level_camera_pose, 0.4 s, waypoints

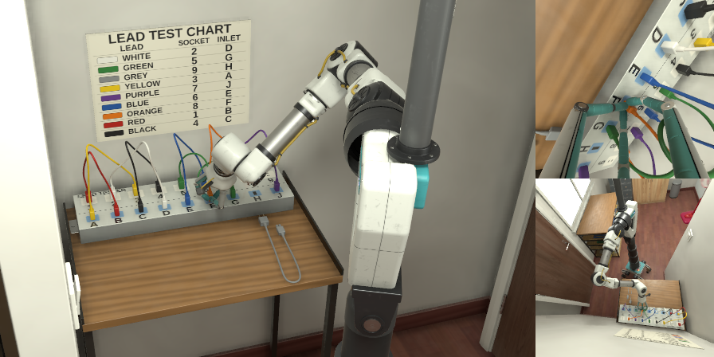R -118 1231 1733, -20 84 50, -30 -54 79, 2, tips 0 1 194, 10 4 199, -10 3 198. Base. Camera 2116, 2 56 83, 100 -3 0
R471808683480584550470446579002t500500500i500500500m500500500 B500500500

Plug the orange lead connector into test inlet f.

R470808684480585549470447579035t500515494i467482483m534483483
